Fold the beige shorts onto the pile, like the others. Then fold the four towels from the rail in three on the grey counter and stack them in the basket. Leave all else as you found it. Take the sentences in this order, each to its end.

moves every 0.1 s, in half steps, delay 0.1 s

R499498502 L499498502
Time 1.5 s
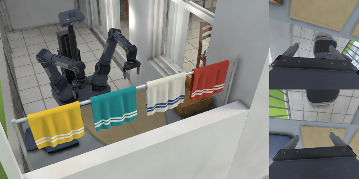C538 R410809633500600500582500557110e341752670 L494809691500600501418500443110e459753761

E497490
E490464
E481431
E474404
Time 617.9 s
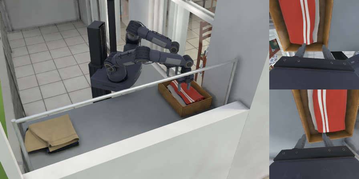C538 R586795632499600500595501532058e512713615 L570795678500600500405500469058e498708694

R486480499500506500500 L495480503500506500500
R491486501500504500500 L495488503
hold
hold
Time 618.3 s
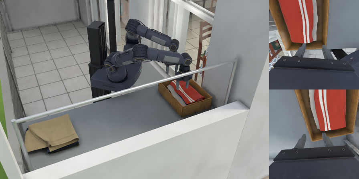C538 R583792631500600500596500528058e510711614 L569792678500600500404500472058e497707695

hold
B500500498
B500500490
B499500478
B498501467
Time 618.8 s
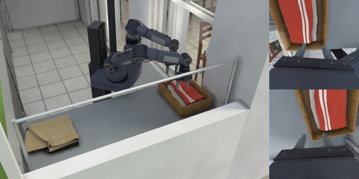C538 R582792629499600500597501526058e507711613 L569792676500600500404500473058e497706694

B498501456
B498501447
B498501440
B498501433
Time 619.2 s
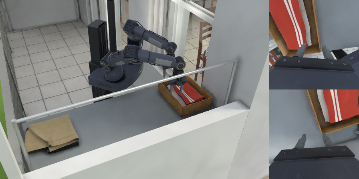C538 R567792614499600500599500512058e489711609 L561792663500600500401500487058e492706691

B497501426
B497501424
B497502422
B497502422
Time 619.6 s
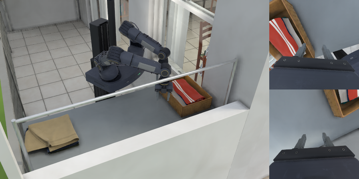C538 R540792595500600500599500490058e463711607 L545792644500600500400500510058e484706686

B497501425
B497501428
B498501432
B498501439
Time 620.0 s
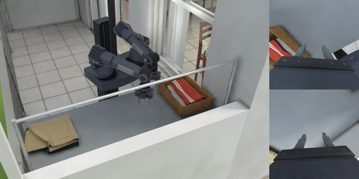C538 R514792583500600500595500470058e443711610 L528792630500600500404500529058e478707685

B498501447
B498501457
B499501468
B499500479
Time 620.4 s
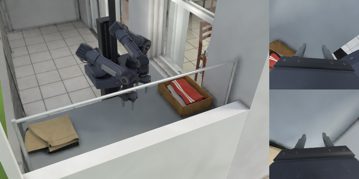C538 R488792578500600500589500454058e423711617 L511792622500600500411500546058e471707684

B500500490
hold
hold
hold
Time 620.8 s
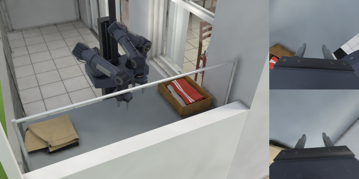C538 R485792577500600500587500451058e421711618 L508792620500600500412500548058e470707683

hold
hold
hold
hold
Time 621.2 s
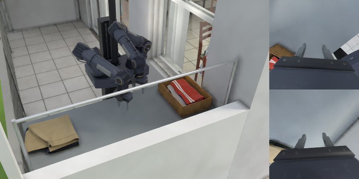C538 R485792577500600500587500452058e421711618 L508792620500600500412500548058e470707684

hold
hold
hold
hold
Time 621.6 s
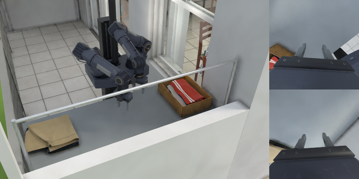C538 R485792577500600500587500452058e421711618 L508792620500600500412500548058e470707684

done
